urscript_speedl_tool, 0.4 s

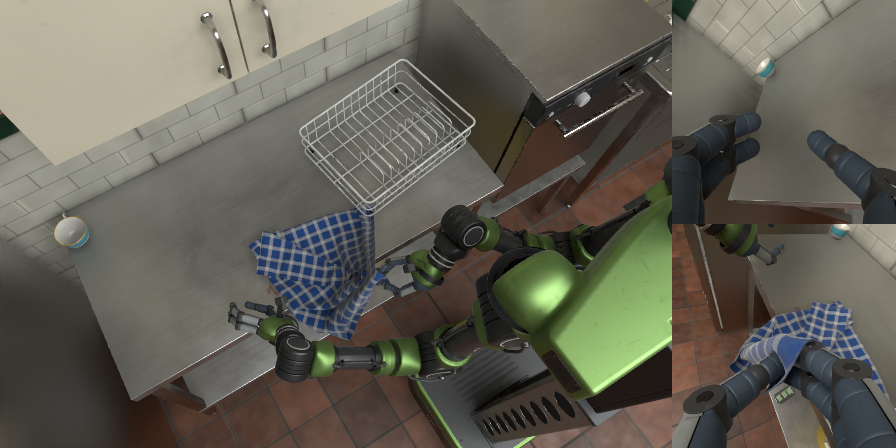R 76 1225 403, -82 58 0, -18 -26 95, 0, tips 0 -6 145, 12 3 148, -12 2 147. L -258 1284 352, -81 31 50, 55 72 43, 37, tips 0 27 146, 12 -26 147, -12 -26 146. Camera 2360, -2 91 41, 100 3 0

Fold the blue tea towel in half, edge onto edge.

speedl(in_tool([0.210, 0.024, -0.108, -0.10, 0.06, -0.44]), a=5) # right
rq_move(255) # right
set_thumb([0.000, 0.000, 0.000]) # right
set_index([0.000, 0.000, 0.000]) # right
set_middle([0.000, 0.000, 0.000]) # right
speedl(in_tool([-0.047, 0.006, -0.104, -0.21, -0.02, -0.45]), a=5) # left
rq_move(181) # left
set_thumb([0.000, 0.000, 0.000]) # left
set_index([0.000, 0.000, 0.000]) # left
set_middle([0.000, 0.000, 0.000]) # left
